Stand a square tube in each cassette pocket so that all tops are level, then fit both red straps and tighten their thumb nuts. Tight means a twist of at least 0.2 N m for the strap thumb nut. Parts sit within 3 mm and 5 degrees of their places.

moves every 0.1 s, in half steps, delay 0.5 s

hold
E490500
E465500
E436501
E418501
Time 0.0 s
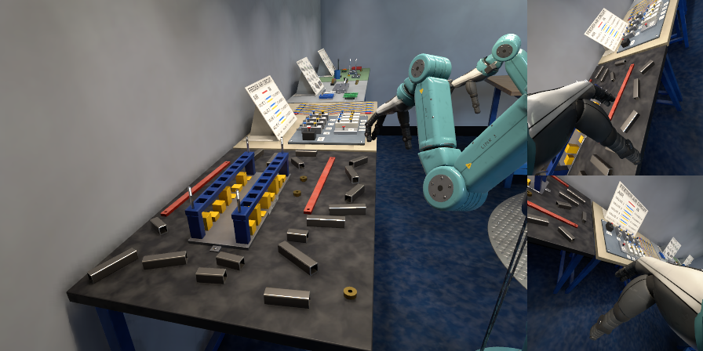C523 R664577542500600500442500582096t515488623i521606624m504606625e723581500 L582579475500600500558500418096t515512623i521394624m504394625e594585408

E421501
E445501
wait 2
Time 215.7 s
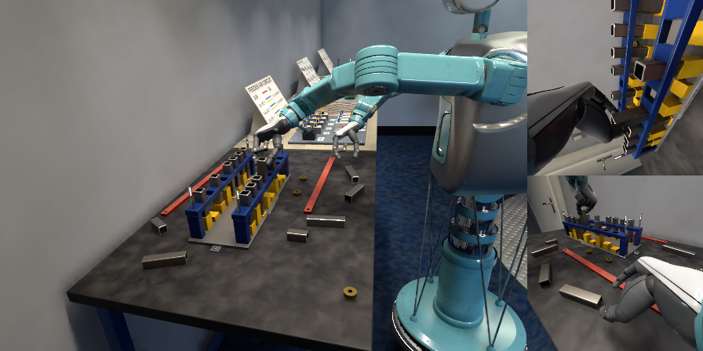C523 R567613543501577436400500498028t515517624i515576625m506544574e639567629 L492588477477568430595501469009t516470624i515436624m506455562e561528444

R500502492t500502500 L501508502
R500508479t500507499i501494500m500500499 L499524504
R500520466498500501500t500502500i500499500m500500501 L497538503t500485495i503515495
R500532460t500507499i500493499m500500499 L498542501t501500500i500501500
R501536462500502500500t500500501i500499501m500500501 L500532500t500501500i500499500
R502536472500502500500t500503500i500497500 Lt500501500i499498500
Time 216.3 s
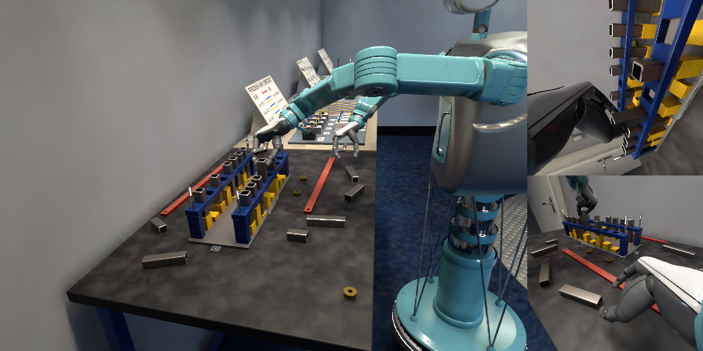C523 R567613543501577436400500498028t515517624i515576625m506544574e639567629 L492589477477567430595501469009t516470624i515436624m506455562e561528445

R502526485t500511498i501489498m500500498 L501504502t500501500i500498500
R500512494t500499500i499500500m500500501 Lt500502500i500498500
R499502498i499503501m500500501 Lt500510500i501491500m500501504
Ri499506501 Li500490500m500501506
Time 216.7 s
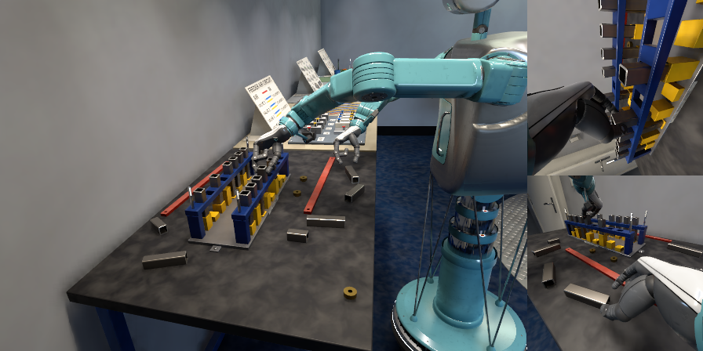C523 R567617537501576435400500498022t516522624i515573625m506544574e637572625 L492595477477567430595500469011t516471624i515435625m506455562e561532446

Rt500498500i500496500 Li500494500m500500507
Lm500500506
Lt499502500m500500506
Ri500495500
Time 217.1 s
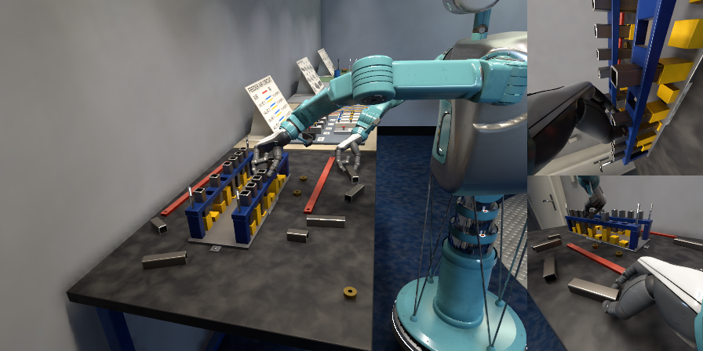C523 R567622533500576435400500499013t515528623i516566624m506544573e636577622 L492597477477567430595501469014t516473624i515432625m506455562e560533447

hold
Rt500505500i501496499
Rt501517497i502485495m500500497
Rt502528491i504476489
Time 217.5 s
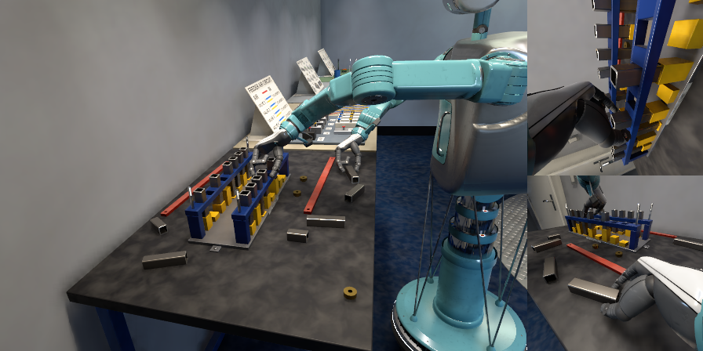C523 R567622533500576435400500499018t515522624i515567625m506544574e636577622 L492597477477567430595501469027t516482624i515424625m506456570e560533447

Rt503529489i505474487m500500497
R500500500t503530489i506472487m500500497
Rm500500497
Rm500500497
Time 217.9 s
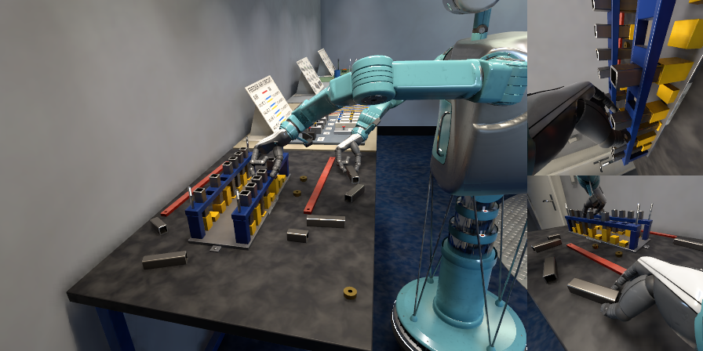C523 R567622533500576435400500499015t515523624i515563625m506544574e636577622 L492597477477567430595501469028t515483624i515424625m506456574e560533447

Rm500500497
hold
Rm500500497
hold
Rm500500497
hold
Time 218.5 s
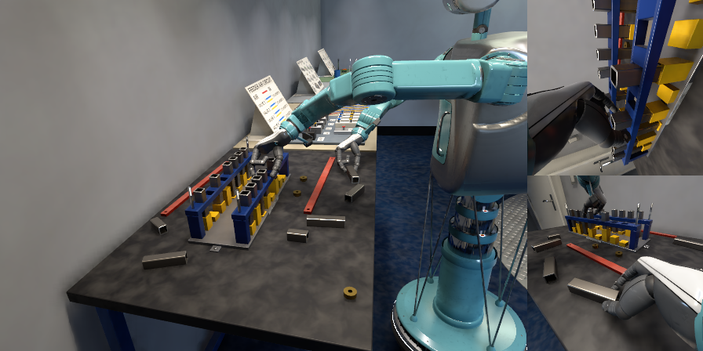C523 R567623533500576435400500499011t515527624i516561624m507544568e636577622 L492597477477567430595501469028t515483624i515424625m506456574e560533447

hold
R499488498508500500500m500501499 L500472500
R501474496517500501500 L499442498502498499500
R500464492527500500500 L501414498513494496500
R500462492535500500500 L503404495525488492500
R498462488540500500500 L507402494533486490500
R500466487542500500500 L514408490535484492500
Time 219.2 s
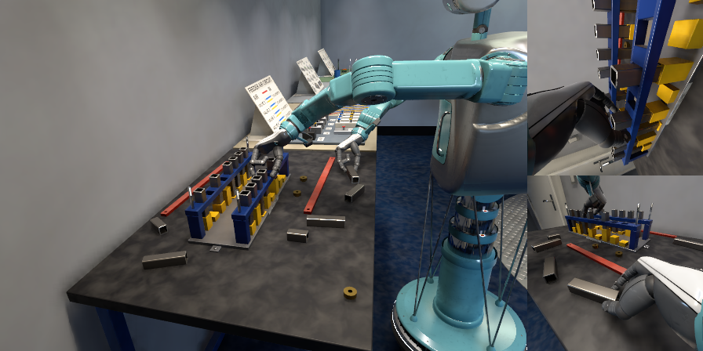C523 R567623533500576435400500499011t515527624i515561624m507544564e636577622 L492597477477567430595501469028t515483624i515424625m506456574e560533447

R502468485542500500500e431462458 L528412487536484493500
R501470483542500500500 L541420483536482493500
R499472484540500500500 L558438478536482493500
R499474484540498500500 L572456474536484493500
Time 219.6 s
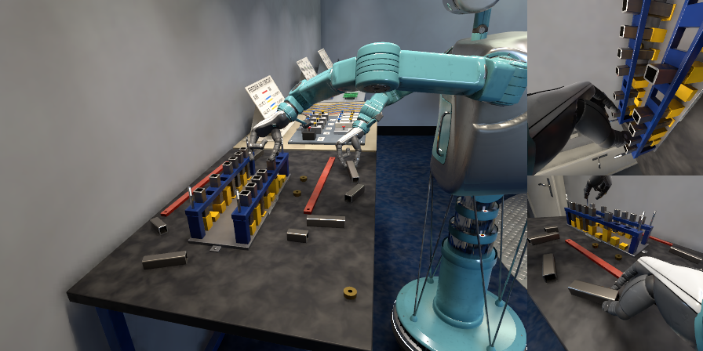C523 R567617532500587450400500499011t515527624i515561624m507545563e629573620 L492582477481574435596501473028t515483624i515424625m506456574e562525442

R499476482542500500500 L581476471536484495500
R500476479541500498500 L584496473537482497500
R500478479539500499500e452456425 L575524473537482497500
R500482479540500500500e455440422 L564548477535484498500
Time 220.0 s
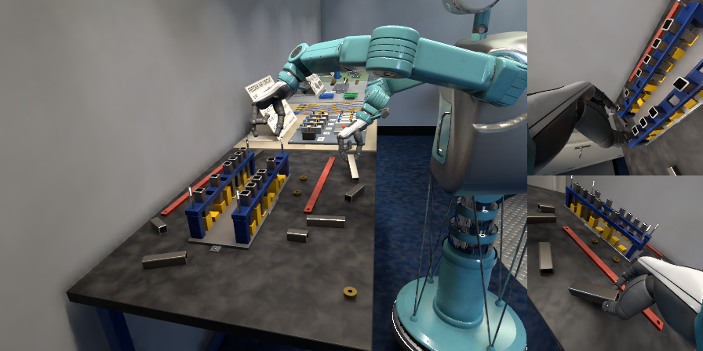C523 R568611531500597478400500500011t515527624i515561624m507545563e616566611 L498564476492589455599501485028t515483624i515424625m506456574e566517432

R500486479540500501500e462436415 L542562485527488498500
R500486479540500500500e472450414 L520560492518492499500
R497484482538500501500 L506538498
R490478486534498502500 L502514499
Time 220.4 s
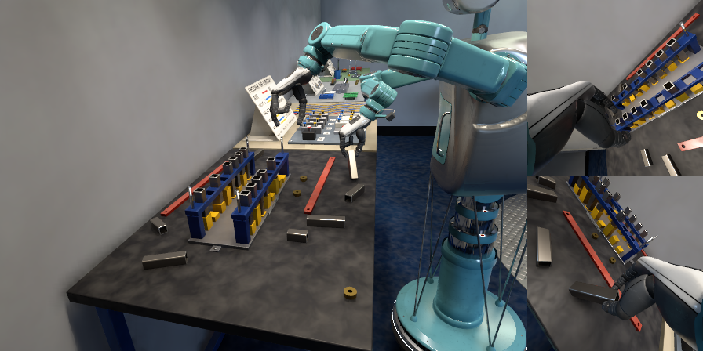C523 R567606528500600507400500499011t515527624i516561624m507545563e604559598 L514559471498598479600501497028t515483624i515424625m506456574e573516415

R466456506519492507500
R442434528503488511500
R427426541496486514500
R423428544494484514500
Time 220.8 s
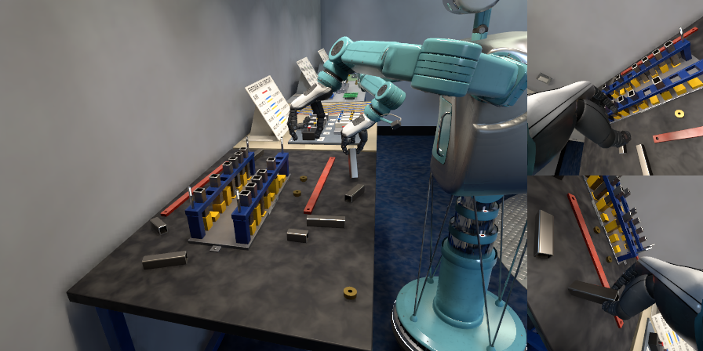C523 R567602525500594535400500499011t515527624i516561624m507545563e596547581 L524569468499600499600501506028t515483624i515424625m506456574e579524403

R421428543494484514500
R421428543494484514500
R419430543494486514500
R420430545494486514500
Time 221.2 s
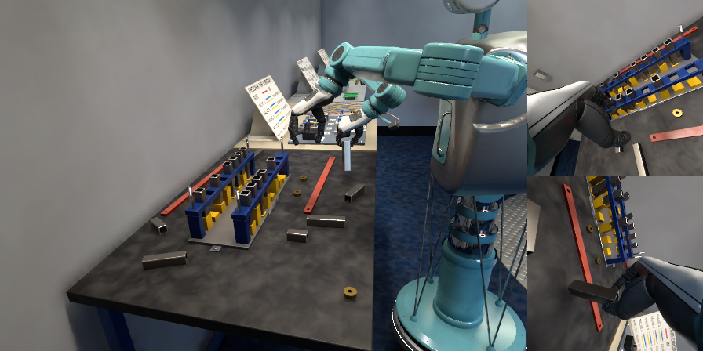C523 R561594526493587549400495495011t515527624i516561624m507545563e595539576 L524571468500600500600500506028t515483624i515424625m506456574e579524403

R420432545494486516500
R421434543494486516500
R428442538494486514500
R437454534495488512500
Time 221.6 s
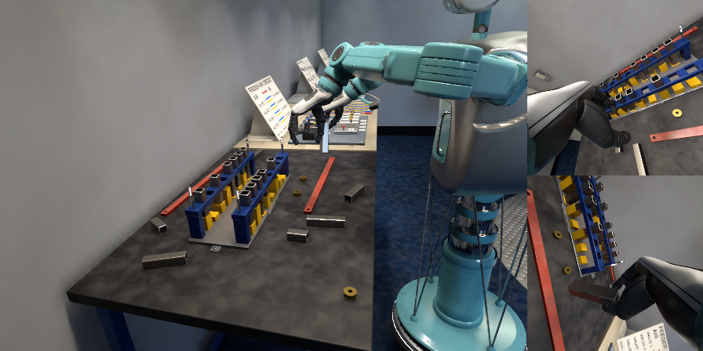C523 R544579535480588544402485484011t515527624i516561624m507545563e598530588 L524571468500600500600500506028t515483624i515424625m506456574e579524403

R454472527496492507500
R468486518497496505500
hold
R494498502
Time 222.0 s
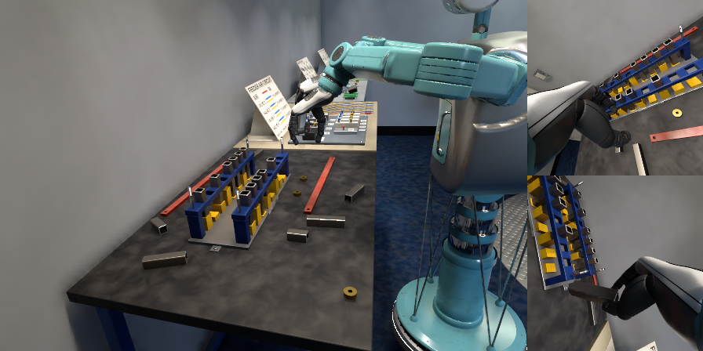C523 R528567543468587539406476476011t515527624i516561624m507545563e602526596 L524571468500600500600500506028t515483624i515424625m506456574e579524403

Rt504530488i505473488
hold
R502500499
B500502499
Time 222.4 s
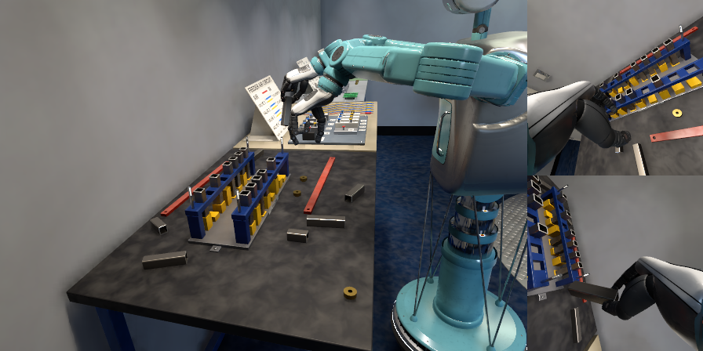C523 R516558550460585533410469471011t515527624i516561624m507545563e603525598 L524571468500600500600500506028t515483624i515424625m506456574e579524403

B499508495
B499516488
B498524482
L499502498 B498532477
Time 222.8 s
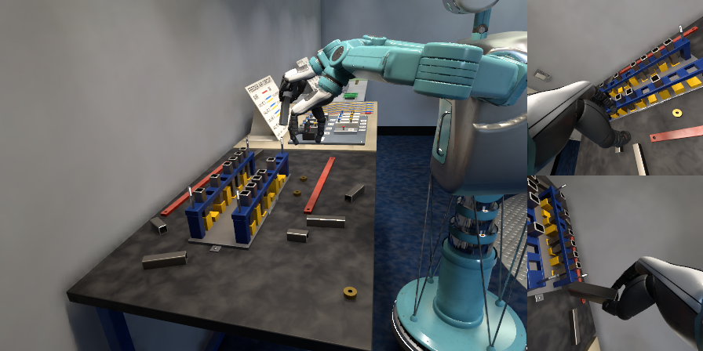C523 R515558550459585533410468471011t515528624i516562625m507545563e603525598 L524571468500600500600500506028t515483624i515424625m506456574e579524403

B497539471
B497546466
B497552462
B497557458
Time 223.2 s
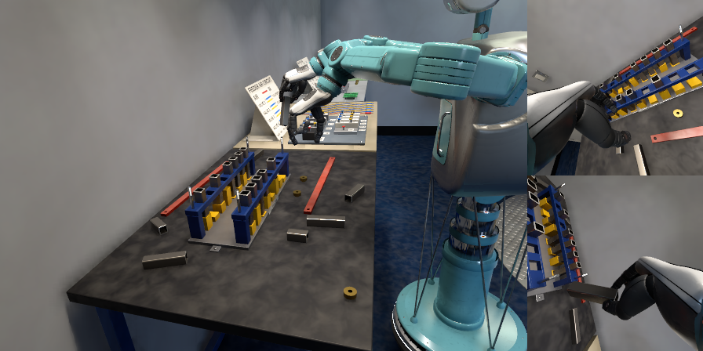C523 R515558550460585534409468472011t515528624i516562625m507545563e604526596 L523571468500600500600500504028t515483624i515424625m506456574e577524401

B497561455
B497565452
B497568450
B497569449
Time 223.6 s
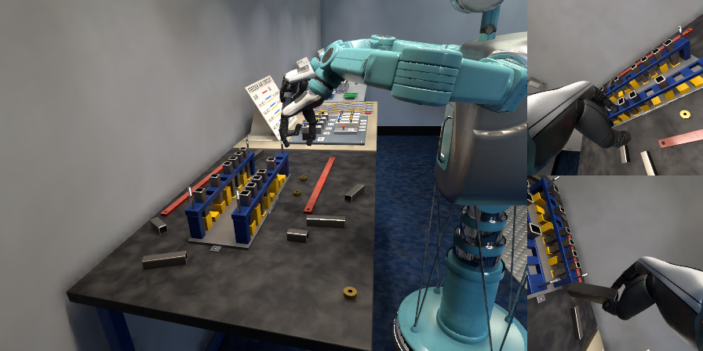C523 R516558546463585537407468480011t515528624i516562625m507545563e608526585 L516571464500600500600500496028t515483624i515424625m506456574e564524393

B497570448
B497569448
Rt505529489i505471487 B497568450
B497566452
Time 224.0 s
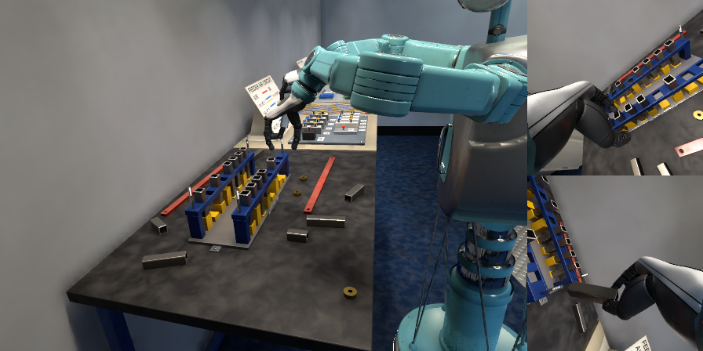C523 R516558541468585542406468493011t515528624i516562625m507545563e613526567 L505571460500600500598500482028t515483624i515424625m506456574e543524383

B497563454
B497559456
B497553460
B497547465
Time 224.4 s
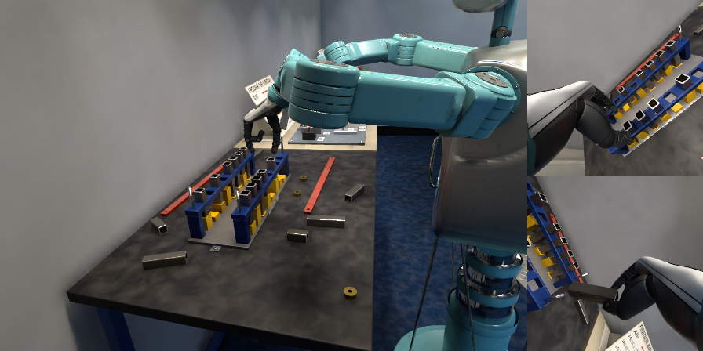C523 R516558535475585546406468508011t515528624i516562625m507545563e616526545 L492571457500600500594500467028t515483624i515424625m506456574e518524375

B498541470
B498535474
B498527480
B498519486
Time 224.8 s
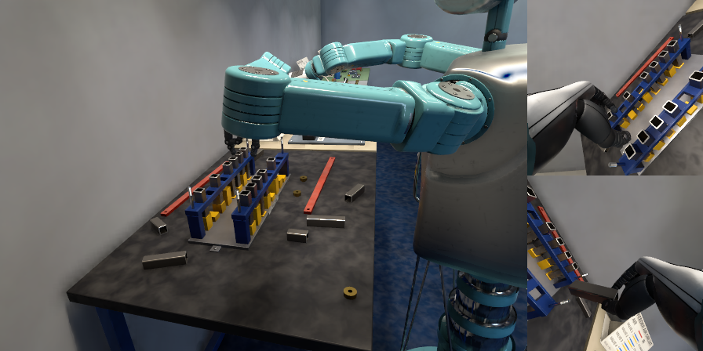C523 R514558530482585549408468521011t517528624i515562625m507545563e615526526 L480571455500600500589500454028t515483624i515424625m506456574e493524371

B499511492
hold
hold
hold
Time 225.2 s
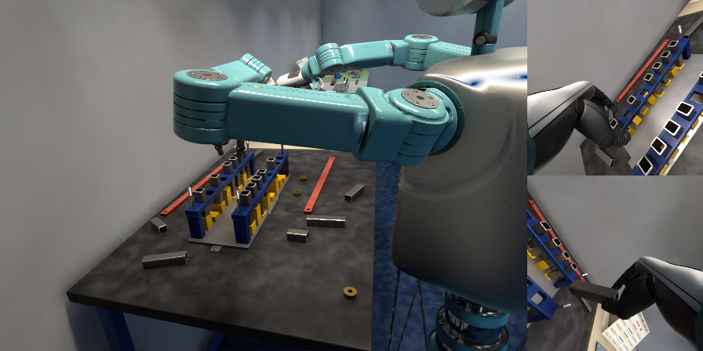C523 R513558526487585551410468530011t517528624i515562625m507545563e612526513 L471571456500600500584500446028t515483624i515424625m506456574e477524370

Rt502529489
L498500499
hold
hold
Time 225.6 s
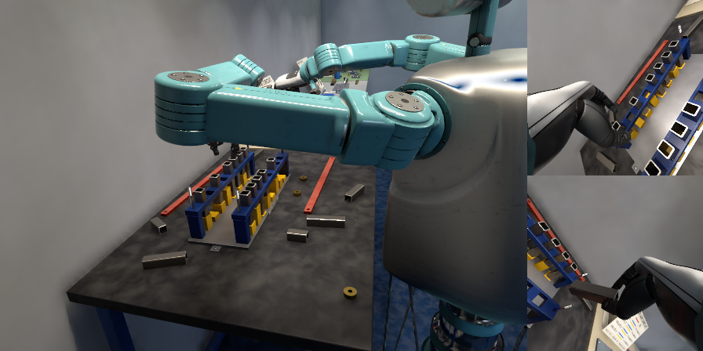C523 R512558525488585551411468532011t517528624i515562625m507545563e611526509 L469571456500600500582500443028t515483624i515424625m506456574e472524370

R501522498
R500548497
R501572498
R500580500
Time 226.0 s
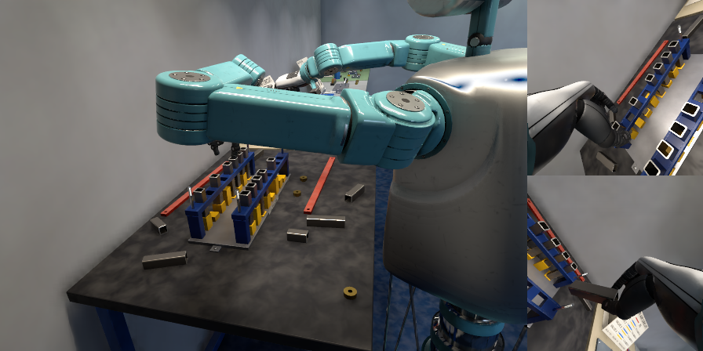C523 R512558526488585551411468532011t517528624i515562625m507545563e612526509 L469571456500600500582500443028t515483624i515424625m506456574e472524370

R500566500
R500544497
R501522498
hold
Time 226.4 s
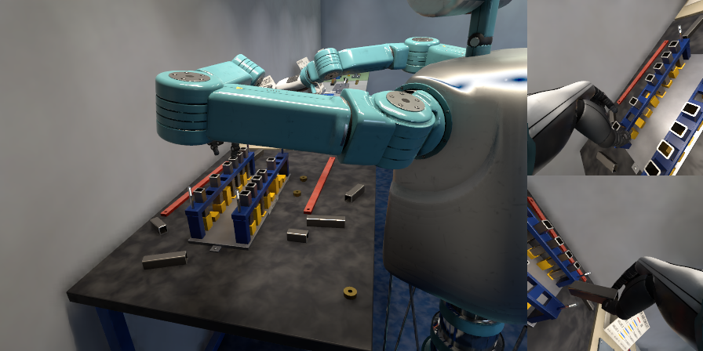C523 R512561525488585551411468532011t516528624i515562625m507545563e611528509 L469571456500600500582500443028t515483624i515424625m506456574e472524370

hold
hold
R498504499498500499500
R496510499496502499500
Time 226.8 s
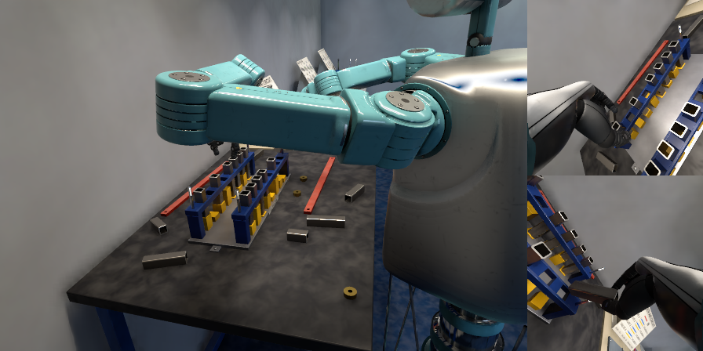C523 R512576525488585551411468532011t516528624i515562625m507545563e611535510 L469571456500600500582500443028t515483624i515424625m506456574e472524370

R496514499
R500512500498500499500
R504508501
R508502503
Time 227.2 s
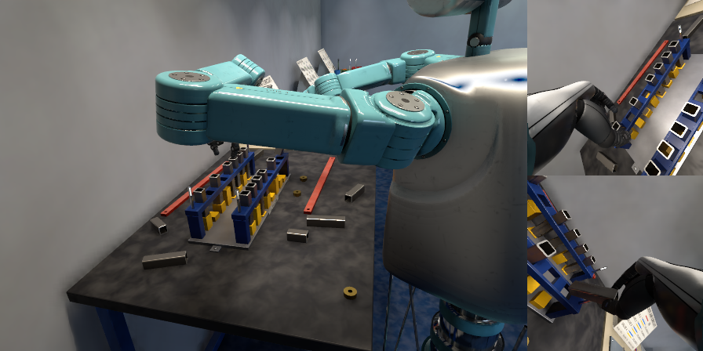C523 R512578525488585551411468532011t516528624i515562625m507545563e611536510 L469571456500600500582500443028t515483624i515424625m506456574e472524370

R511498505
R511498505501500498500t501529489
R498496499506500487500
R484496488513500475500
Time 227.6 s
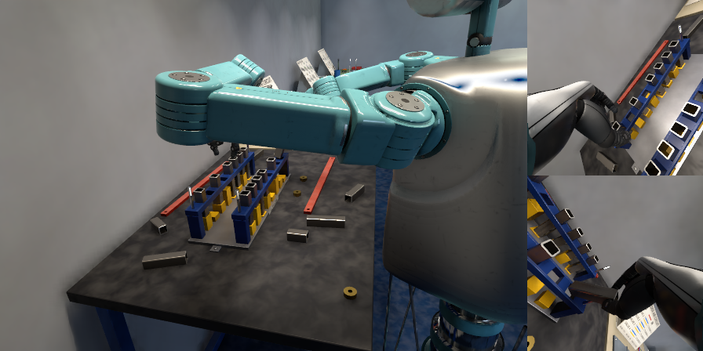C523 R512580525489586550411470533011t516528624i515562625m507545563e610537510 L469571456500600500582500443028t515483624i515424625m506456574e472524370

R472496480517500465500
R468500480518500464500
R468504483518502464500e429498445
R470506484516502467500e432516444
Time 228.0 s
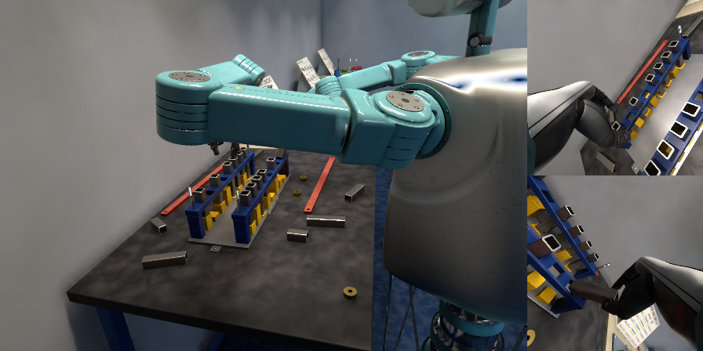C523 R514581526491586550410471533011t516528624i515562625m507545563e612537511 L469571456500600500582500443028t515483624i515424625m506456574e472524370

R478506487510500475500e449520457
R485510490506500485500
R493508495505500493500
R497508498
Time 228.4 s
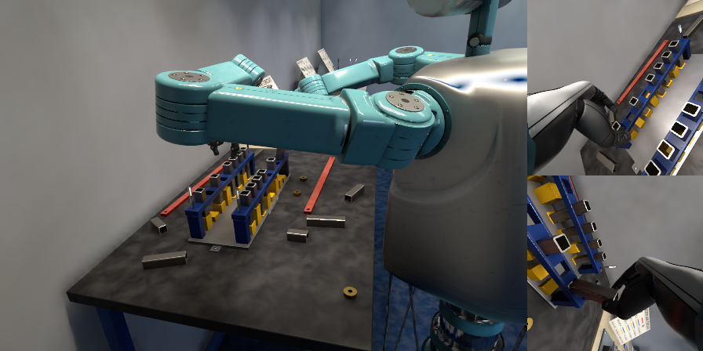C523 R509580523507580559406486531011t516528624i515562625m507545563e600533503 L469571456500600500582500443028t515483624i515424625m506456574e472524370

Re498510499
hold
hold
hold
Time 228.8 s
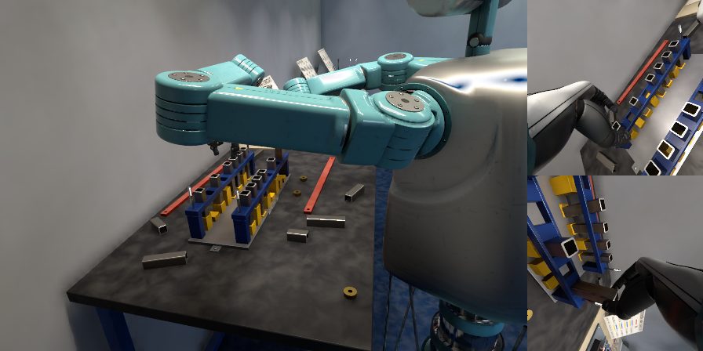C523 R505581521522572566405501531011t516528624i515562625m507545563e589535494 L469571456500600500582500443028t515483624i515424625m506456574e472524370

R498516499498500499500
R497532498
R498550496
R500560497t501522493i504477491
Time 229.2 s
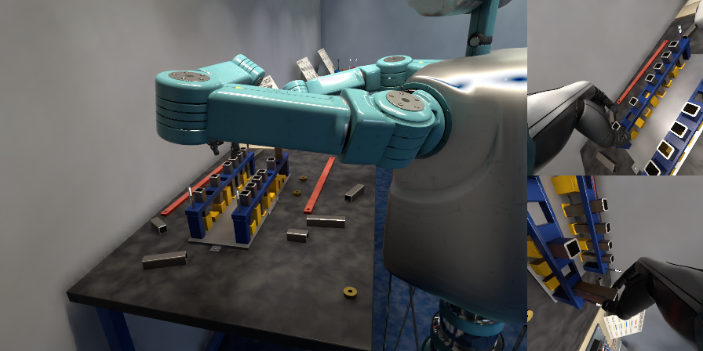C523 R505582521522572566405501531011t516528624i515562625m507545563e588537493 L469571456500600500582500443028t515483624i515424625m506456574e472524370

R500554500t500508498i501492498e498540496
R500542500t500499500i500501500
R501524498i500501500
Rt500499500i500501500
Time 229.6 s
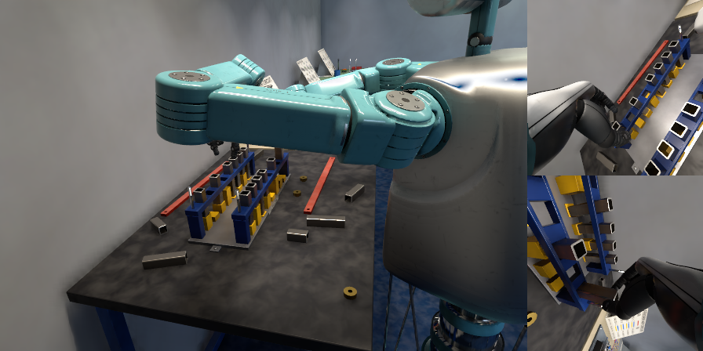C523 R504586521522572566405502531011t515528624i515562625m507545563e588539493 L469571456500600500582500443028t515483624i515424625m506456574e472524370

Rt500498500i500502500
Rt500495500i500505500m500500502
Rt500491500i500512499m500500504
Rt500493500i500510500m500500506
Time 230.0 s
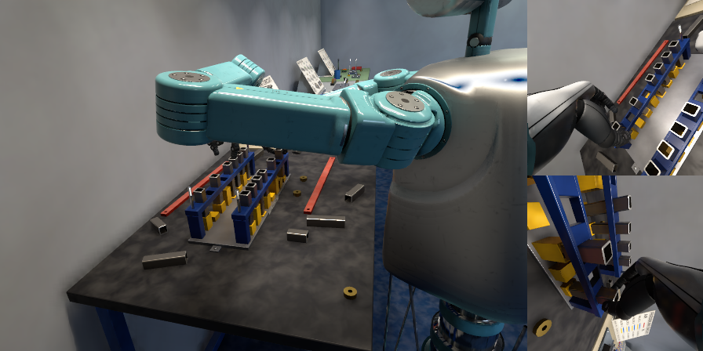C523 R504597521523572566405502531013t515526624i515564625m507545563e587546492 L469571456500600500582500443028t515483624i515424625m506456574e472525370

Rm499500506
R502496501m499500505
R505472503497504500500m500499505
R514448505494508501500 L503500500500498500500
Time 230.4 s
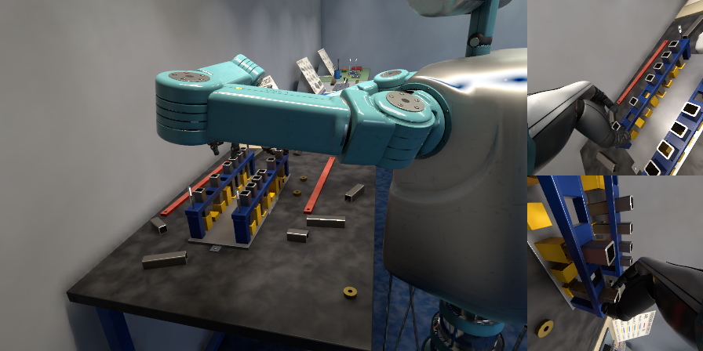C523 R504597521522572566405502531019t515523624i515568625m507545564e587546492 L469571456500600500582500443028t515483624i515424625m506456574e472524370

R536430511488518506500m500499502 L514500498500492500500
R561428518481526509500 L530502496500484500500
R579438526479532509500 L542508496500474500500
R590452529478532511500 L551516494500466500500
